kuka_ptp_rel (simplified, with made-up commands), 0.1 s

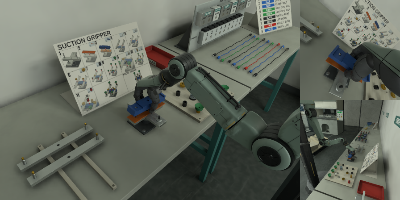R joints 66 11 100 0 -75 0, 331 -512 69, -1 0 -100, 41 -91 -1, 27, tips 21 31 148, 31 79 149, 8 76 147, -14 52 67. Torso joints 749. Base. Camera 611 142 669, -32 -71 -62, -93 36 6

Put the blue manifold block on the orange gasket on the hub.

PTP_REL {A1 -0.02, A2 0.02, A3 -0.15, A4 -0.02, A5 0.13, A6 0.02}
GRIP(30.6)
SET_thumb({thumb_x 0.1, thumb_y -1.9, thumb_z 0.4})
SET_index({index_x 0.0, index_y 2.2, index_z -0.1})
